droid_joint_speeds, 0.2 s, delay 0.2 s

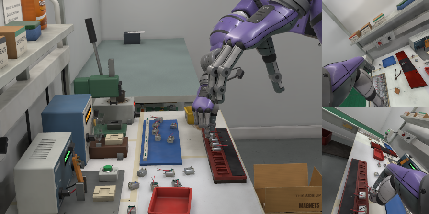R joints 44 102 -53 125 108 -20 -37, 341 -317 82, -4 4 -100, 72 69 0, 9, tips 15 28 124, 16 59 125, 7 45 63, -10 43 56. L joints 94 42 -21 108 53 -115 31, 534 263 370, 0 0 -100, -100 0 0, 96, tips 15 12 123, 21 -106 124, 4 -106 125, -13 -107 122. Torso joints 406. Base. Camera 903 948 570, -30 -91 -28, -95 32 -3

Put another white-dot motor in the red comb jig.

[0.05, -0.47, 0.14, -0.17, -0.19, -0.66, -0.37, 1.00, 0.005, 0.008, -0.001, 0.000, 0.000, 0.000, 0.000, 0.005, -0.005, 0.000, 0.000, 0.000, 0.00, 0.00, 0.01, 0.01, 0.00, 0.00, 0.00, 0.00, 0.000, 0.000, 0.000, 0.000, 0.000, 0.000, 0.000, 0.000, 0.000, 0.000, 0.000, 0.000, 0.000, 0.000, 0.000, 0.00]
